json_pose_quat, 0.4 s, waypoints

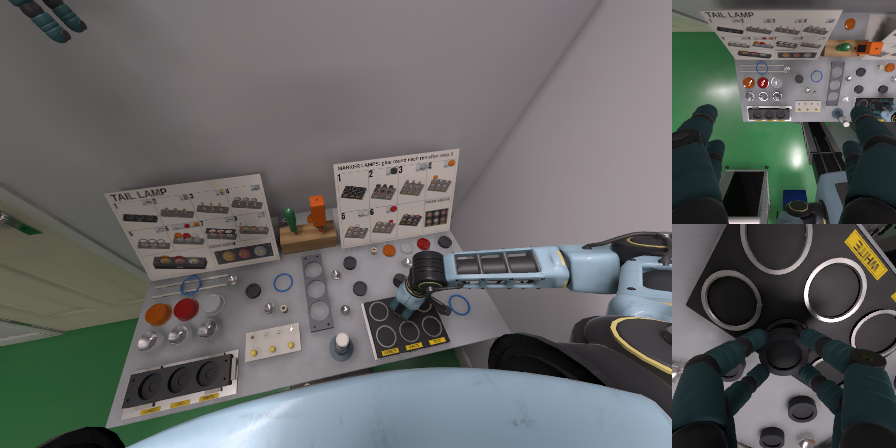R 282 -241 55, 0 0 -100, -65 76 0, 28, tips 19 -22 131, 19 22 131, -19 22 131, -19 -22 131. L 490 285 646, 0 0 -100, 0 -100 0, 112, tips 19 66 131, 19 -66 131, -19 -66 131, -19 66 131. Base. Head -10 54. Camera 126 -14 713, 58 -11 -81, -18 -98 0
{"right": {"position": [0.282, -0.241, 0.055], "rotation": [0.001, -0.347, 0.938, -0.001], "gripper": 0.028, "thumb": [0.019, -0.022, 0.131], "index": [0.019, 0.022, 0.131], "middle": [-0.019, 0.022, 0.131], "ring": [-0.019, -0.022, 0.131]}, "left": {"position": [0.490, 0.285, 0.646], "rotation": [0.000, -1.000, 0.000, 0.001], "gripper": 0.112, "thumb": [0.019, 0.066, 0.131], "index": [0.019, -0.066, 0.131], "middle": [-0.019, -0.066, 0.131], "ring": [-0.019, 0.066, 0.131]}, "base": [0.000, 0.000, 0.000], "head": [-0.183, 0.942]}

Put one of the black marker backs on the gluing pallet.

{"right": {"position": [0.280, -0.238, 0.045], "rotation": [0.002, -0.341, 0.940, -0.002], "gripper": 0.013, "thumb": [0.019, -0.019, 0.131], "index": [0.019, 0.016, 0.130], "middle": [-0.019, 0.016, 0.130], "ring": [-0.019, -0.016, 0.130]}, "left": {"position": [0.489, 0.285, 0.647], "rotation": [0.000, -1.000, 0.000, 0.000]}, "base": [0.000, -0.001, 0.000]}
